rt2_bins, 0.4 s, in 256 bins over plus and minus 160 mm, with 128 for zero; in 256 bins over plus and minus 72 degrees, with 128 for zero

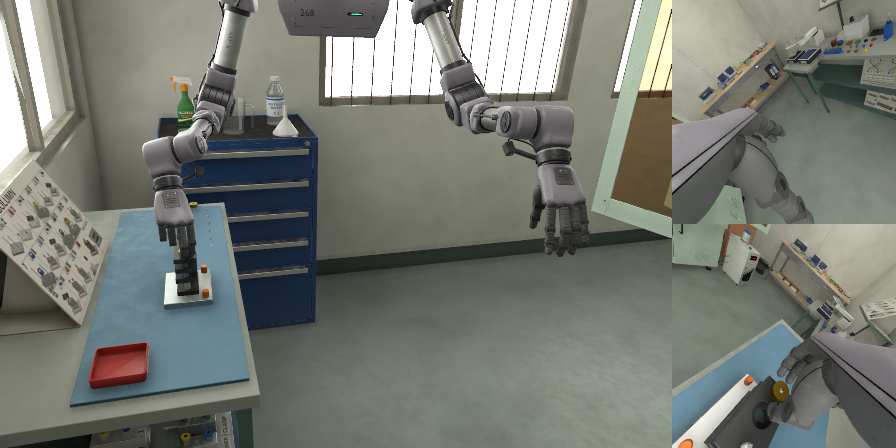R 438 -328 141, -1 -1 -100, 90 44 -2, 35, tips 15 21 124, 23 72 125, 5 71 125, -11 40 66, -27 38 60. L 592 425 269, 0 0 -100, -100 0 0, 96, tips 15 12 123, 26 -105 124, 5 -106 125, -16 -106 122, -40 -102 103. Base. Camera 1528 0 703, -91 2 -41, 0 100 3

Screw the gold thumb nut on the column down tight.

0 128 128 127 128 128 208 161 128 128 128 128 128 128 128 128 128 128 128 128 128 128 128 128 128 128 128 128 128 0 128 128 128 128 128 128 128 128 128 128 128 128 128 128 128 128 128 128
